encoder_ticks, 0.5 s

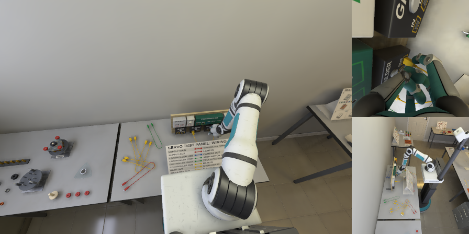R joints 29 68 103 -37 -19 -135, 557 -219 877, 44 -2 -90, -72 59 -37, 25, tips 0 32 89, 19 -7 147, -1 -9 125, -12 16 146, 17 5 105. Torso joints 938. Base. Camera 17 174 1876, 59 -9 -80, -14 -99 0
2380,2827,3223,1628,1828,512,25,0,32,89,19,-7,147,-1,-9,125,-12,16,146,17,5,105,938,0,0,2048

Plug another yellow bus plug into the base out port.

2312,2710,3342,1553,1857,665,30,0,29,100,19,-7,147,-12,-16,108,-12,16,146,20,6,94,938,0,0,2048
